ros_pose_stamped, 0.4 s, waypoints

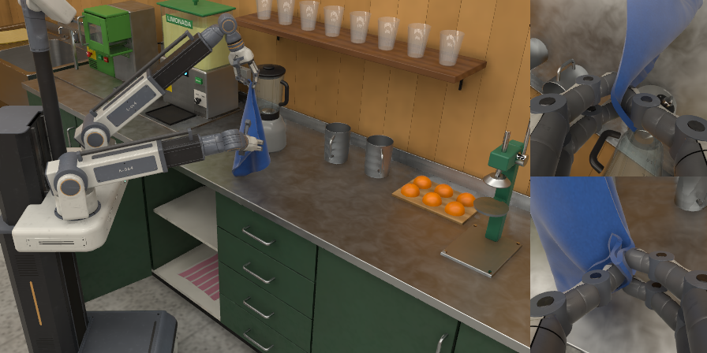R 636 141 1120, 30 83 -47, 94 -35 -1, 0, tips 0 -3 145, 12 12 147, -12 10 146. L 629 269 1313, 35 5 -94, -91 26 -33, 0, tips 0 7 146, 12 -5 148, -12 -3 147. Camera 628 -1809 2073, 2 87 -49, 100 -2 1
right_pose: {position: {x: 0.6357, y: 0.1410, z: 1.1200}, orientation: {x: -0.705, y: -0.486, z: -0.422, w: 0.298}}
right_gripper: {position: 0.0000}
right_thumb: {thumb_x: 0.0000, thumb_y: -0.0031, thumb_z: 0.1447}
right_index: {index_x: 0.0115, index_y: 0.0124, index_z: 0.1470}
right_middle: {middle_x: -0.0115, middle_y: 0.0097, middle_z: 0.1458}
left_pose: {position: {x: 0.6285, y: 0.2692, z: 1.3126}, orientation: {x: -0.602, y: 0.778, z: -0.090, w: 0.155}}
left_gripper: {position: 0.0000}
left_thumb: {thumb_x: 0.0000, thumb_y: 0.0073, thumb_z: 0.1458}
left_index: {index_x: 0.0115, index_y: -0.0046, index_z: 0.1477}
left_middle: {middle_x: -0.0115, middle_y: -0.0028, middle_z: 0.1469}

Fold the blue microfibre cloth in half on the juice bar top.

right_pose: {position: {x: 0.6353, y: 0.1411, z: 1.1196}, orientation: {x: -0.704, y: -0.488, z: -0.422, w: 0.297}}
right_thumb: {thumb_x: 0.0000, thumb_y: 0.0175, thumb_z: 0.1322}
right_index: {index_x: 0.0115, index_y: -0.0066, index_z: 0.1384}
right_middle: {middle_x: -0.0115, middle_y: -0.0052, middle_z: 0.1383}
left_pose: {position: {x: 0.6283, y: 0.2696, z: 1.3129}, orientation: {x: -0.602, y: 0.779, z: -0.089, w: 0.155}}
left_thumb: {thumb_x: 0.0000, thumb_y: -0.0166, thumb_z: 0.1320}
left_index: {index_x: 0.0115, index_y: 0.0161, index_z: 0.1366}
left_middle: {middle_x: -0.0115, middle_y: 0.0158, middle_z: 0.1369}
